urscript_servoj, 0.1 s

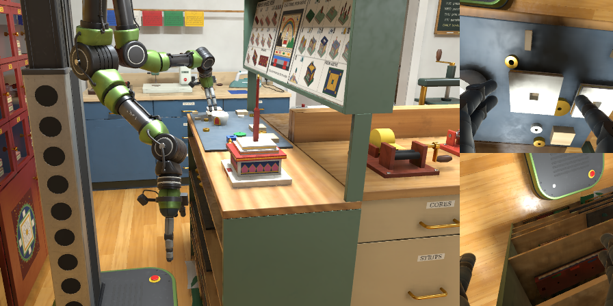R joints 45 -17 75 -32 -45 -103, 229 -387 745, 8 20 -98, 19 96 21, 126, tips 0 -88 137, 12 87 138, -12 87 138. L joints 30 -2 93 -33 -66 -109, 442 474 934, 17 0 -98, 0 100 0, 105, tips 0 62 146, 12 -60 147, -12 -60 147. Torso joints 816. Base. Camera 202 -1360 1277, 17 94 -30, 98 -18 1
servoj([0.7837, -0.2887, 1.3131, -0.5510, -0.7920, -1.7906]) # right
rq_move(0) # right
set_thumb([0.000, -0.088, 0.137]) # right
set_index([0.012, 0.087, 0.138]) # right
set_middle([-0.012, 0.087, 0.138]) # right
servoj([0.5154, -0.0294, 1.6299, -0.5685, -1.1477, -1.9064]) # left
rq_move(43) # left
set_thumb([0.000, 0.062, 0.146]) # left
set_index([0.012, -0.060, 0.147]) # left
set_middle([-0.012, -0.060, 0.147]) # left
set_torso([0.816])
set_base([0.000, 0.000, 0.0000])

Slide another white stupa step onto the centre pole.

servoj([0.7816, -0.2886, 1.3128, -0.5535, -0.7932, -1.7875]) # right
servoj([0.5137, -0.0273, 1.6197, -0.5748, -1.1408, -1.8984]) # left
rq_move(42) # left
set_index([0.012, -0.061, 0.147]) # left
set_middle([-0.012, -0.061, 0.147]) # left
set_base([0.000, 0.000, 0.0001])
